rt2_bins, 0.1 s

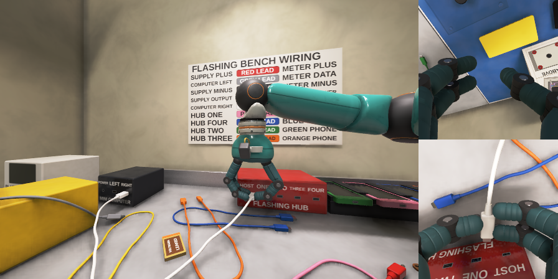R 426 -258 54, 0 0 -100, 75 66 0, 8, tips 0 -13 129, 12 12 130, -12 11 130. L 336 436 235, 19 9 -98, -44 90 0, 24, tips 0 21 146, 12 -20 147, -12 -20 147. Base. Head -25 0. Camera 181 -38 190, 91 -42 0, -42 -91 0

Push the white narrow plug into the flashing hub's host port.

0 133 126 125 129 126 143 255 128 128 128 128 128 128 128 128 128 128 128 128 128 128 128 207 128 128 128 128 128 128 128 128 128 128 128 128 128 128
